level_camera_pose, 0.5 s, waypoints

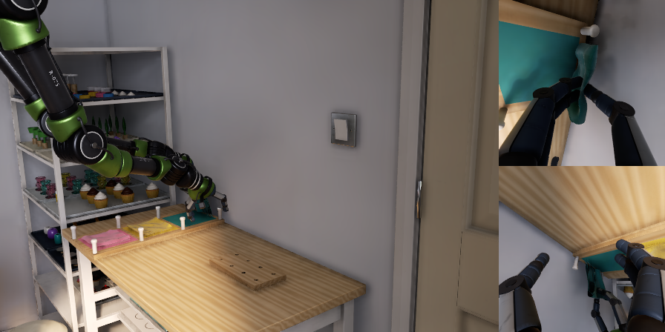R -152 506 1611, 12 85 52, -98 18 -8, 99, tips 0 -59 146, 12 58 147, -12 58 147. L -216 484 1813, 37 89 28, 64 -46 62, 0, tips 0 9 147, 12 -6 148, -12 -7 148. Base. Camera 1383, -1 21 98, 100 3 0
R462627653512585552402518492099t500500500i500500500m500500500 L446621703537589528564454562000t500500500i500500500m500500500 B500500500

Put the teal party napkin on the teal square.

R462627653512585552402518492100 L444622702t500483492i500513494m500513494
